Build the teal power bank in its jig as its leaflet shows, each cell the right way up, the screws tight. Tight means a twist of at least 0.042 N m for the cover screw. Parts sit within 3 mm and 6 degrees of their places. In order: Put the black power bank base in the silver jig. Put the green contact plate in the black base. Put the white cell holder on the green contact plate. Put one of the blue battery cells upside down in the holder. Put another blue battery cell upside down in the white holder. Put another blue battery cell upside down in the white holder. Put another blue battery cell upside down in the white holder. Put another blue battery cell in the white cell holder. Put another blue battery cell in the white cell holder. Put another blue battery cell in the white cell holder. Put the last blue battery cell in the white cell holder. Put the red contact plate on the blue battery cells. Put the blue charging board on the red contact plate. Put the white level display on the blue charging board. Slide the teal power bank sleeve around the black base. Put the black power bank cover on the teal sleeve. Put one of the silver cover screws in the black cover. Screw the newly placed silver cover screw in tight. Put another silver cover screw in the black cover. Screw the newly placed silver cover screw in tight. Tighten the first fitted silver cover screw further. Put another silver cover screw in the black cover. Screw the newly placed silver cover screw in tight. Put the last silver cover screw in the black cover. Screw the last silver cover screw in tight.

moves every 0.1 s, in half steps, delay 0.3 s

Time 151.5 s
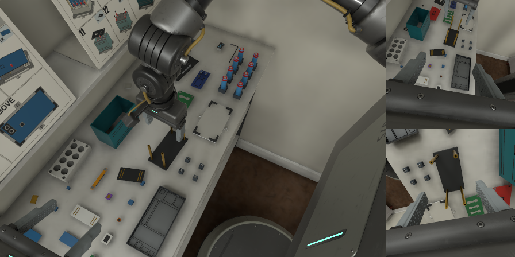C559 R484655339500600500415500552086e524552374 L451622277535557574590500457083e446575164

L500500500
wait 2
R502506499498500501503
R503514497498500501496
R503530497
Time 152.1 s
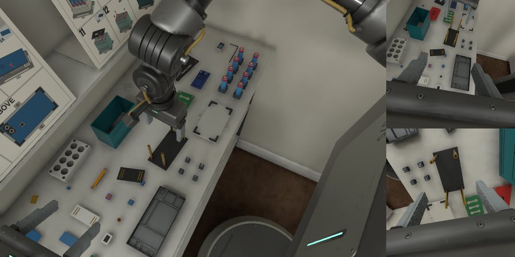C559 R485654339500600500415500552086e524552374 L452622277535557574590500457078e446575164

R501544496
R501558496
R501564496
R501570498
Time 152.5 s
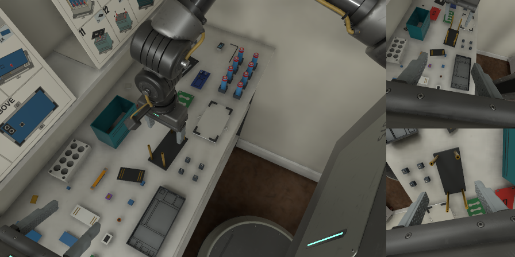C559 R485659339500600500415500552082e523554374 L452622277535557574590500457078e446575164

R500568500500500500500
R500562500500500500503
R500552500
R502536499
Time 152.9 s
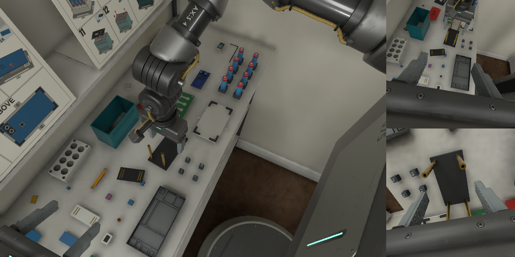C559 R485673338500600500415500552082e521565373 L451622277535557574590500457078e446575164

R500522500500500500495
R500510500
hold
hold
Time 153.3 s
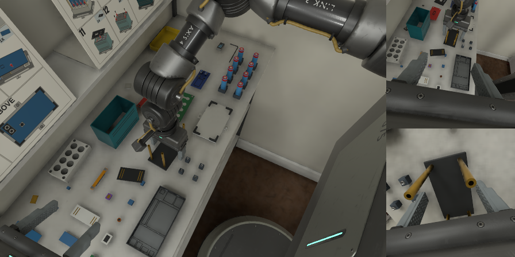C559 R485682338500600500415500552085e519573372 L451622277535557574590500457078e446575164

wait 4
R501502502
hold
R502504499
R502504499
R500504500
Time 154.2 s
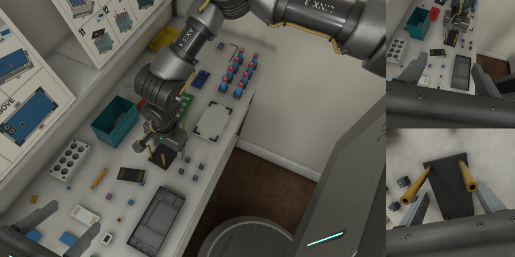C559 R485683338500600500415500552080e519575372 L452622277535557574590500457078e446575164

R500504500
R499504498
R500504500
R500504500
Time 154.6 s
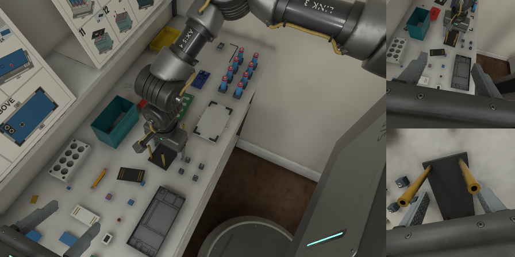C559 R485684338500600500415500552080e519575372 L452622277535557574590500457078e446575164

R500500500
hold
hold
hold
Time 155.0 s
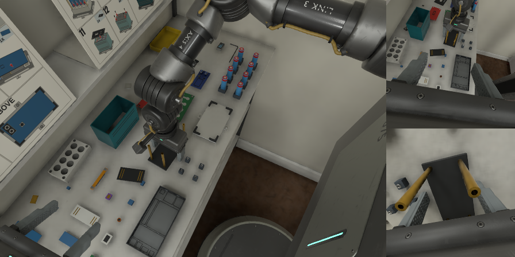C559 R485685338500600500415500552080e519576371 L452621277535557574590500457078e446575164

hold
R502500499
R502500499500500500475
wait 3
R501500502
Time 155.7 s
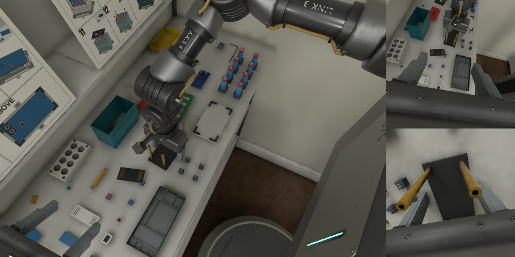C559 R485685338500600500415500552080e519576371 L452622277535557574590500457078e446575164

hold
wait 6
R500492500
R500484500
R502472501
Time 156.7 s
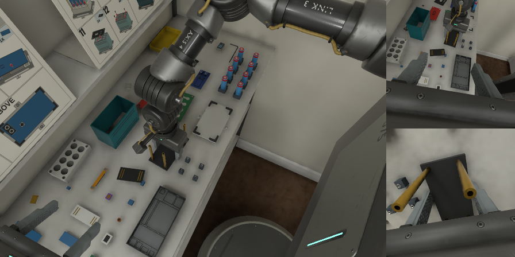C559 R485685338500600500415500552066e519576372 L452622277535557574590500457078e446575164

R507464504
R517462510
R528470517500498500500
R539482528
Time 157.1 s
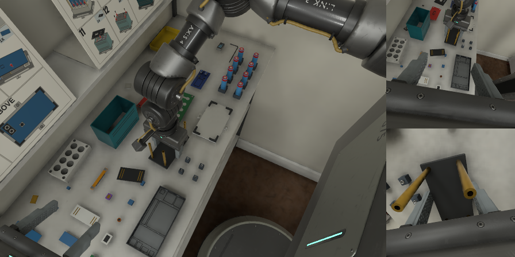C559 R485681339500600500415500552066e519573372 L451622277535557574590500457078e446575164

R549496534500496500500
R552500537500496500500
R552500537500496500500e541504549
R550500536500496500500e546514551
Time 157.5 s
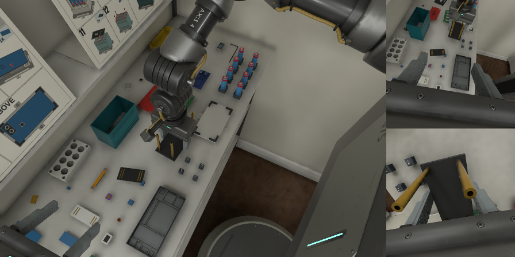C559 R492676343500600500414500551066e523568378 L451622277535557574590500457078e446575164

R550500538
R551496539500496500500
R551496539500496500500
R552502537
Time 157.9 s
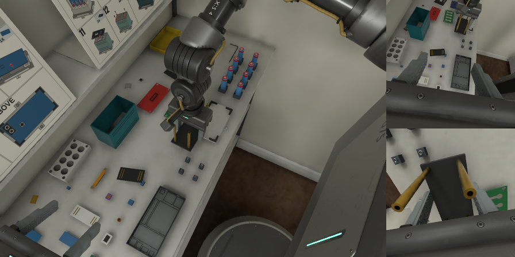C559 R502676350499600500413499549066e532569388 L452622277535557574590500457078e446575164

R547508534500498500500e551522541
R542514530
R533518528
R524518518
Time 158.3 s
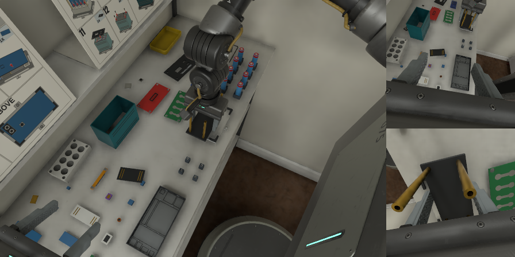C559 R513676359499600500412499547066e542569397 L452622277535557574590500457078e446575164

R513510509
R507506502
R502502501
hold
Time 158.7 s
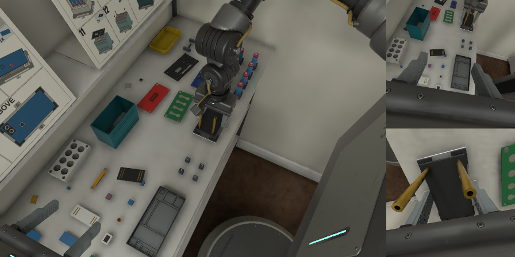C559 R519679363499600500411499546066e550573402 L452622277535557574590500457078e446574164

hold
hold
hold
R500500500
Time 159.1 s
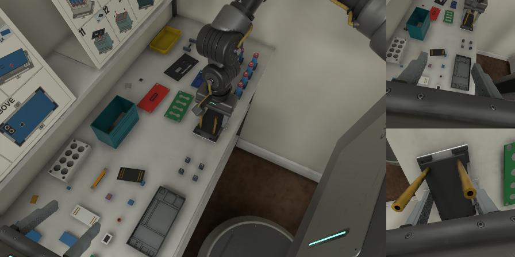C559 R520680364499600500411499546066e550574403 L452622277535557574590500457078e446574164

R500502500500498500500
R500504500
R500504500
R500506500499500498500
R500506500
R500504500
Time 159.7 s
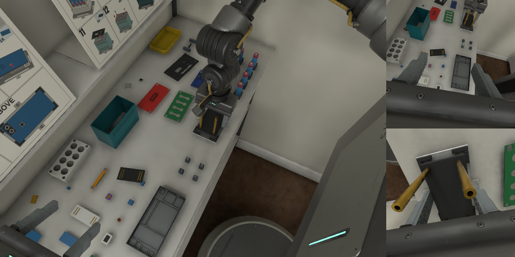C559 R520680364499600500411499545066e550574403 L452622277535557574590500457078e446574164

R500504500
R500504500
R500506500
R500506500
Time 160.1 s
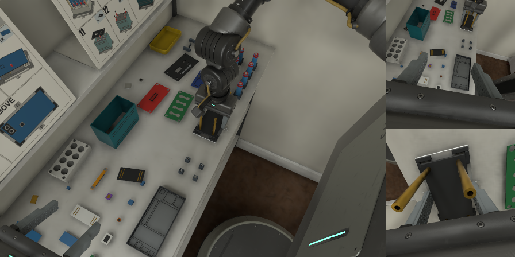C559 R520682364500600499411500545066e550575403 L451622277535557574590500457078e446574164

R500498500
hold
hold
hold
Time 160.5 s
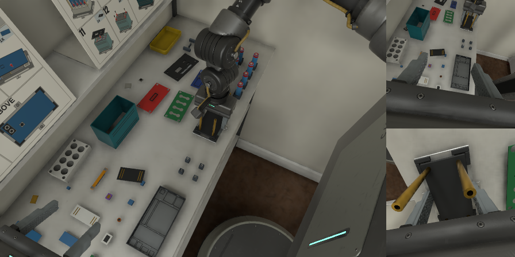C559 R520683364500600500411500546066e549576402 L452621277535557574590500457078e446574164

hold
hold
hold
hold
hold
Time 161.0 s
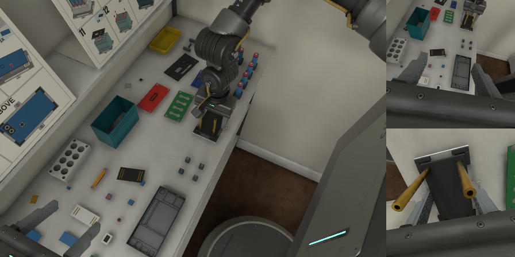C559 R519682364500600499411500545066e550576402 L452622277535557574590500457078e446574164

hold
R499500498
hold
R499500498
hold
R500502500
R500504500
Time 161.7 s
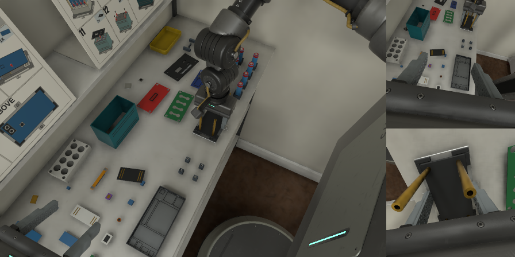C559 R519682363500600499411500546066e550576402 L452622277535557574590500457078e446574164

hold
R499504498
hold
R500502500
R500498500
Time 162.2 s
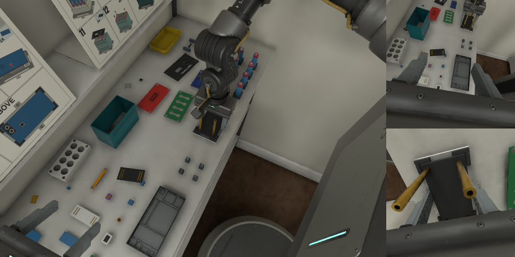C559 R519683363500600499411500546066e549576402 L452622277535557574590500457078e446574164

hold
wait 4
R499500498502500499514
R499500498502498499511
R500500500500498500500
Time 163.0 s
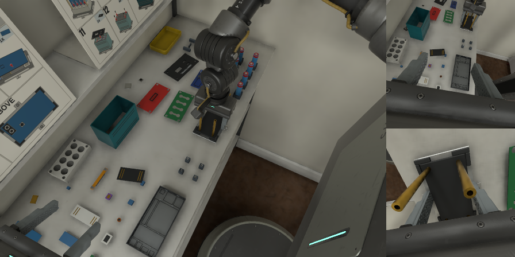C559 R519683363500600499411500546066e550577402 L452622277535557574590500457078e446574164

hold
hold
hold
hold
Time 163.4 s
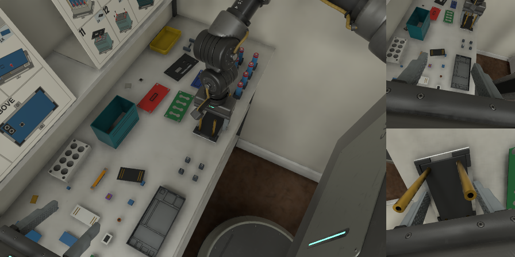C559 R519683363500600500411500545077e549577402 L451622277535557574590500457078e446574164

hold
R502494499
R502484499
R500470500
R499458502
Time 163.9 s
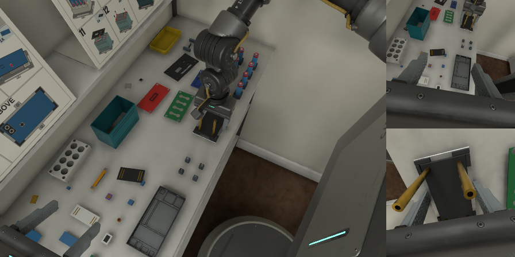C559 R519683363500600500411500545077e549577402 L451622277535557574590500457078e446574164

R491452505
R484456509
R469468515
R459480522500498500500
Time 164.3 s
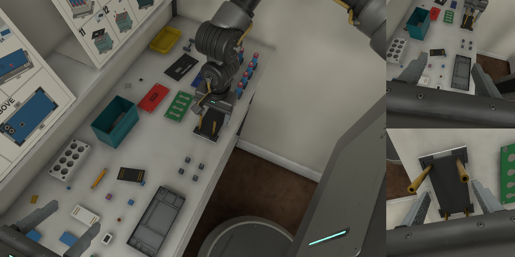C559 R519676364500600500411500545077e550572403 L452622277535557574590500457078e446574164

R450490527500496500500
R446494530500496500503
R444494531
R446492530501498502497
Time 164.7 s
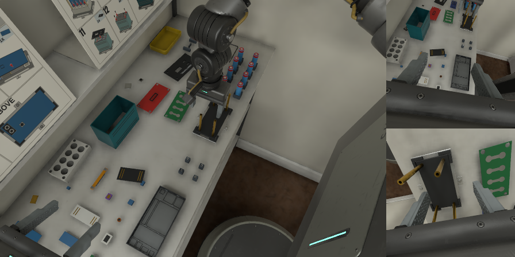C559 R512670367500600500410500544077e550567402 L452622277535557574590500457078e446574164

R450502527501498502500
R455516523501498502493
R464526519
R469530515
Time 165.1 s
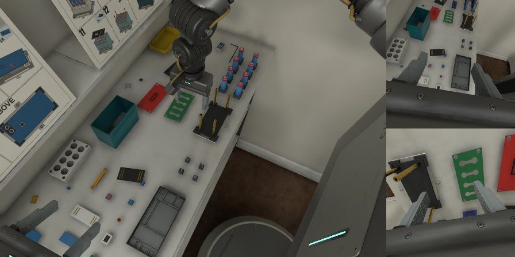C559 R501669374500600500409500543077e546566400 L452622277535557574590500457078e446574164

R480526510
R489516505
R497508503
hold
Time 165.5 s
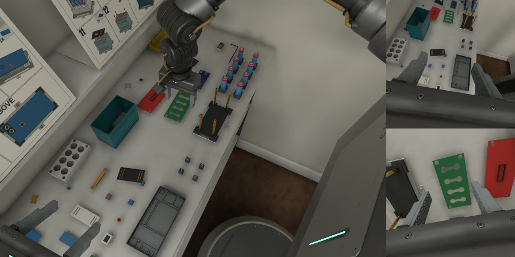C559 R493674377500600499409500542073e541570397 L451622277535557574590500457078e446574164

hold
hold
R500502500
R500508500500498500503e494498495
R500518500
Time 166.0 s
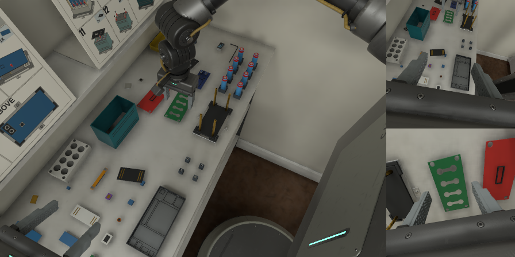C559 R492676378499600500409499542073e540572396 L452622277535557574590500457078e446574164

R500524500500500500496
R502528499
R499526498
R500518500502498499500
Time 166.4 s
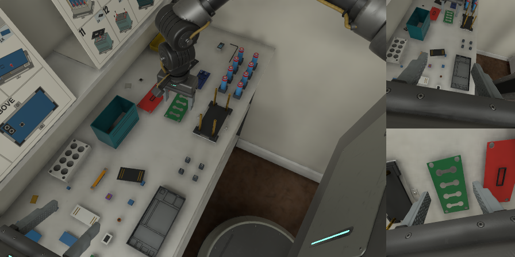C559 R492678378499600500409500541076e540572395 L452622277535557574590500457078e445573165

R502510499
R502504499
hold
hold
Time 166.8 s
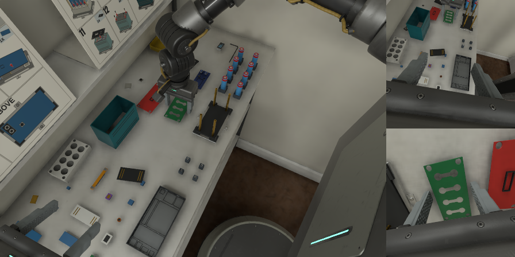C559 R492683378500600500409500541069e538576394 L452622277535557574590500457078e445573165

R500500500500500500480
hold
hold
hold
hold
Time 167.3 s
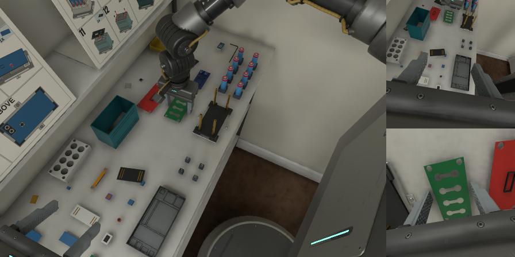C559 R493683378500600501409500541065e538576394 L452622277535557574590500457078e445573165

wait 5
R500492500
R502482499
R504468499
R508456498
R509444495
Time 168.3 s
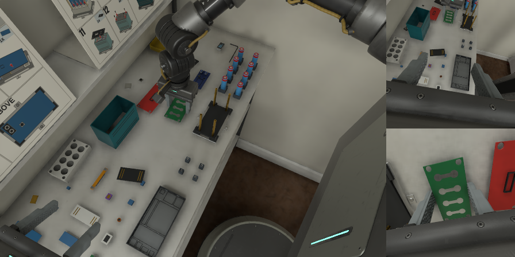C559 R492683378500600501409500541057e538576394 L452622277535557574590500457078e445573165

R513438494
R521438492
R532442489
R539446485
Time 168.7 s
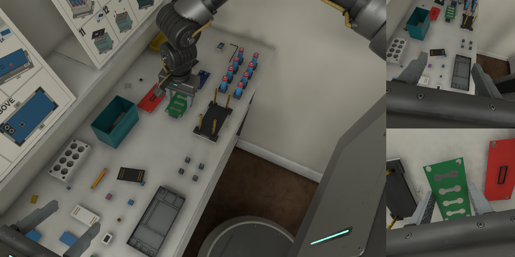C559 R494674377500600501409499541057e540570396 L452622277535557574590500457078e445573165

R543452482
R545464477498502499500
R549478474498504499500
R553492468499506498500
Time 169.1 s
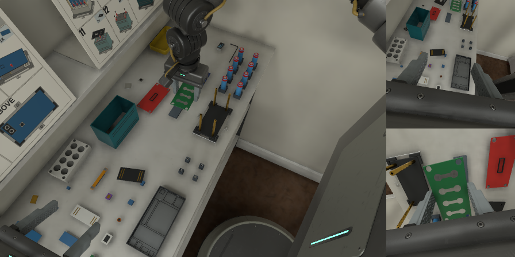C559 R500662375499600501409499541057e546561399 L451622277535557574590500457078e445573165

R553500468500506500500
R551508469500504500500e510500505
R544512473499504498500
R532514482
